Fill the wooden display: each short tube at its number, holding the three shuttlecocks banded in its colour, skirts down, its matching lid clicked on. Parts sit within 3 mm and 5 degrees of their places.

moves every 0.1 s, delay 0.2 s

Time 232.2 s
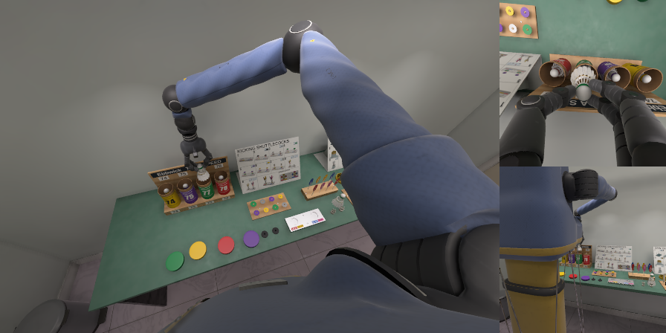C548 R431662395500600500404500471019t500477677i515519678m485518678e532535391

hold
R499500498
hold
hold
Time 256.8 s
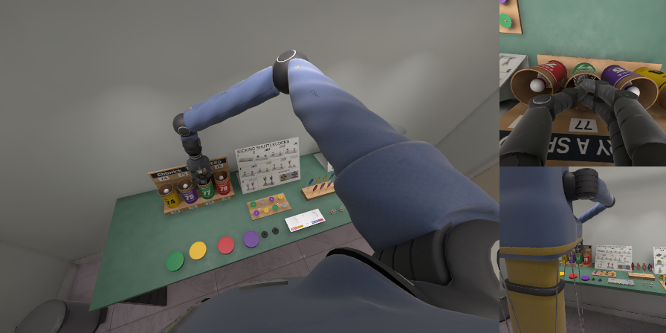C548 R432687394500600500405500470000t500495675i515507677m485507677e528550391

hold
hold
R500499499
R500500499
R499501499
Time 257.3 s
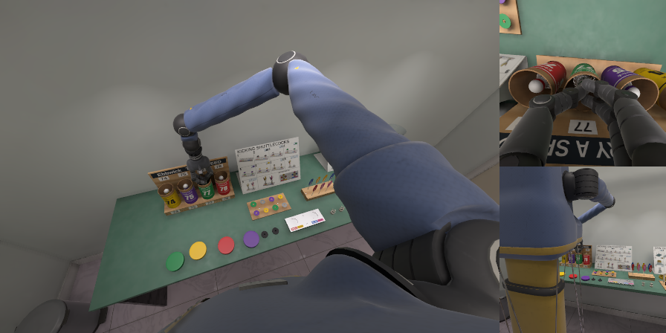C548 R432687394500600500405500470000t500495675i515507677m485507677e528550391

hold
R499500499
R499500500
R499501501
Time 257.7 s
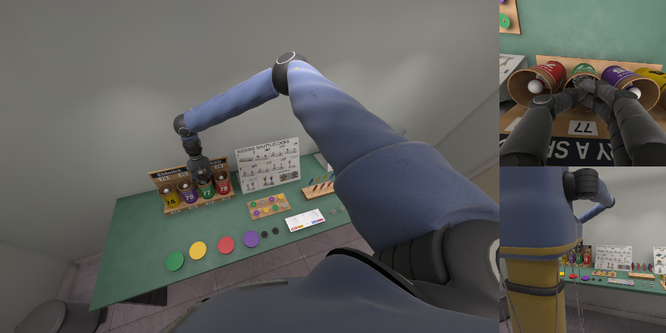C548 R432688394500600500405500470000t500495675i515507677m485507677e528551391

R498501501
R498501501t500504498i500498499m500498499
R498500502t500503499i500499500
hold
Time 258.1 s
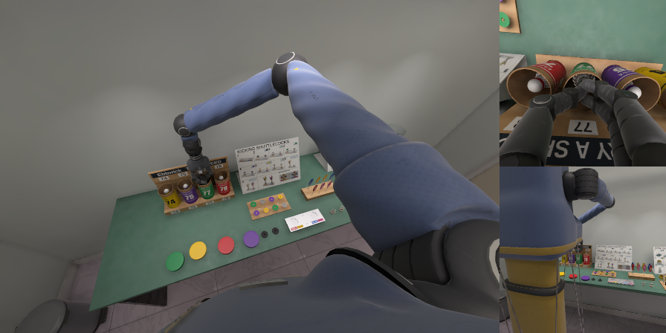C548 R431688395500600500405500470000t500495675i515507677m485507677e527551391

Rt500502499
Rt500503499
hold
Ri500498499
Rt500504498i500497499m500497499
Rt500503499i500498500m500498500
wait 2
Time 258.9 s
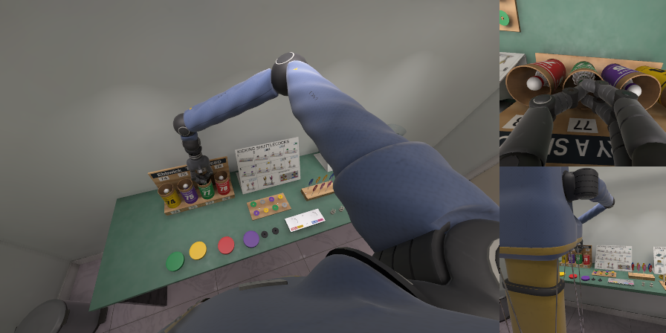C548 R431688396500600500405500470000t500494676i515507677m485507677e527551391

R499498499m500498499
hold
R500496499t500503498
R500494499i500497499m500497499
R500491499t500504498
R499491499
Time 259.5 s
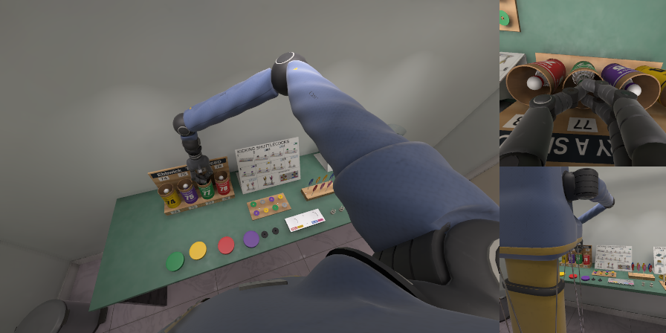C548 R431687396500600500405500470000t500494676i515507678m485507677e528550391

R499490499t500496500i500504500m500504500
R499490498t500482501i500516501m500516501
R499491499t500476501i500525501m500525501
R499493499t500478501i500520501m500520501
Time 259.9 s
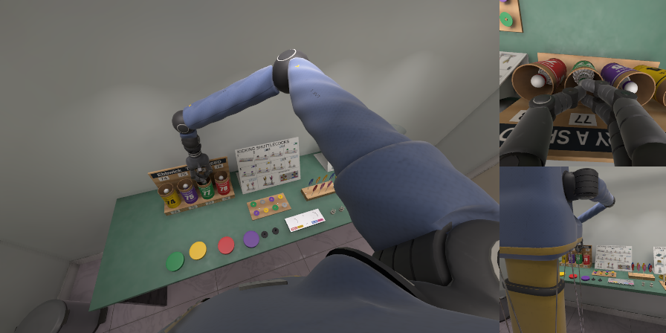C548 R431683396500600500405500470000t500490676i515511678m485511677e528548391

R500495499t500485500i500514500m500514500
R500497498
hold
hold
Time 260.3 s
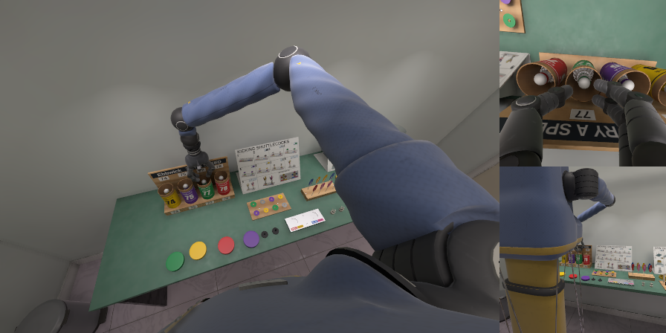C548 R431681396500600500404500470042t500467677i515532678m485532678e529547391

hold
hold
R502496490
R505493481
R509493474e508496501
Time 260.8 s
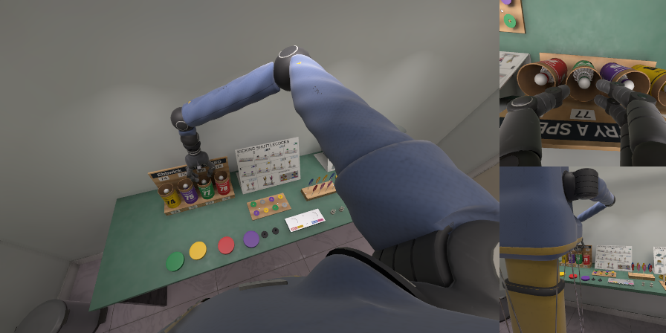C548 R431681395500600500404500470045t500466677i515533678m485533678e529547391

R512496468t500496500i500504500m500504500e508497501
R516501460t500488500i500512500m500512500e509502501
R520505453t500480500i500520500m500520500e513507502
R524508449500496500500t500475500i500526500m500526500e514509502
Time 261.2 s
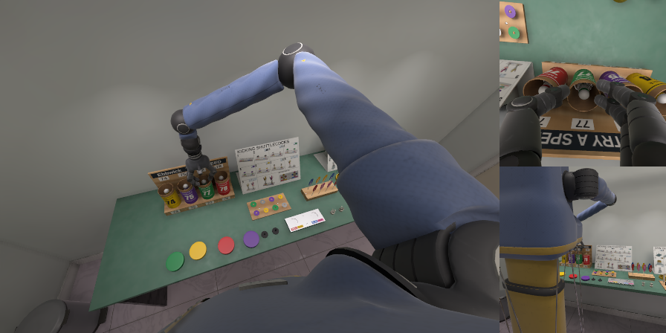C548 R436680382499600501404500470052t500462677i515536678m485536678e533546392

R525508449501491501500t500480500i500521500m500521500e511507501
R525510448502487501500e509508501
R524510448502486501500e507509501
R523509450502485501500e504510500
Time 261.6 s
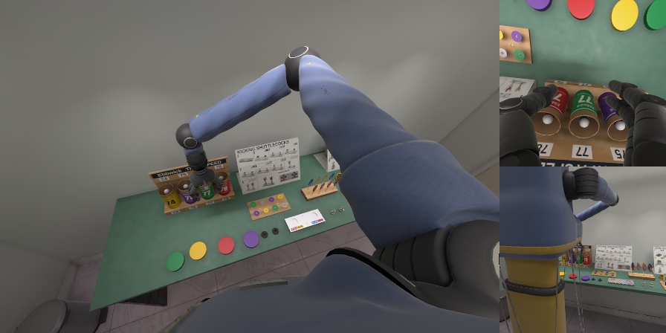C548 R446684361498600503408499460102t500437677i515562679m485562679e537548392

R523509451502485502500e502510501
R523511452502485502500e501513501
R522511454503485502500
R522523454502485501500
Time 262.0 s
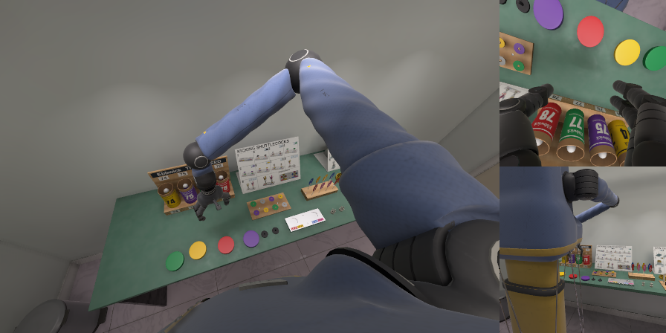C548 R455688344495600505417499444105t500436677i515563679m485563678e537552393

R517528459502485501500
R512541469502486501500e495541497
R507547479503488502500e500544496
R505543487502492501500e506540496
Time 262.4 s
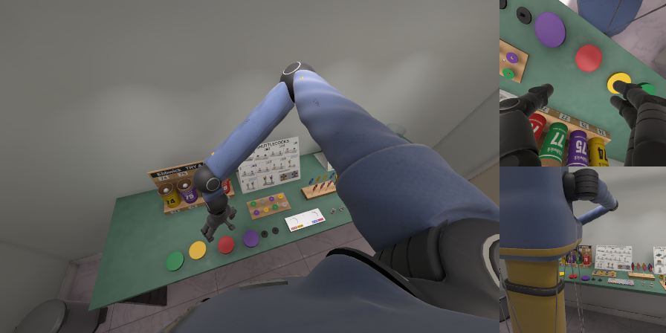C548 R462697326491599508432499427105t500436677i515563678m485563678e533565392

R503536491e508534496
R502528494e508526496
R502523495e508520497
R501518496e507515498
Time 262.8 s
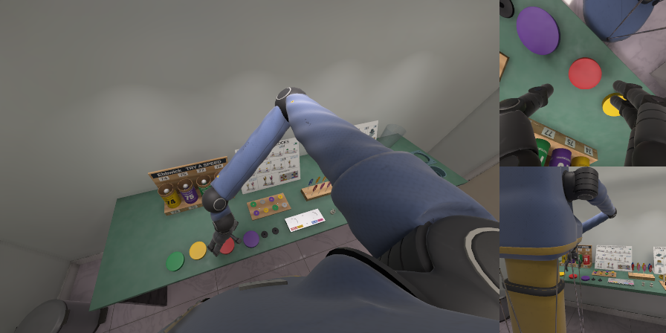C548 R464716321489599509439500421105t500436677i515563678m485563678e533580390

R500513496e506512499
R499507497e506507500
Re505502501
hold
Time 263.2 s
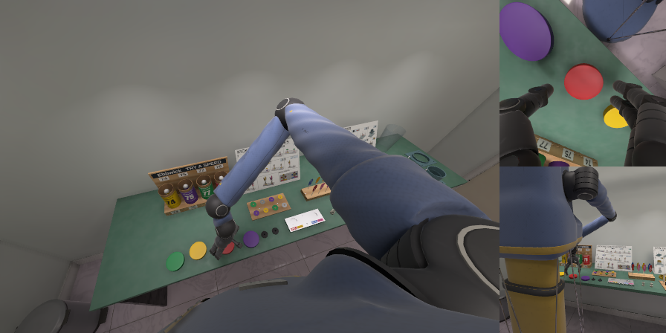C548 R465723320489599509439500421105t500436677i515563678m485563678e534586389

hold
hold
hold
R499502500t500503500i500497500m500497500
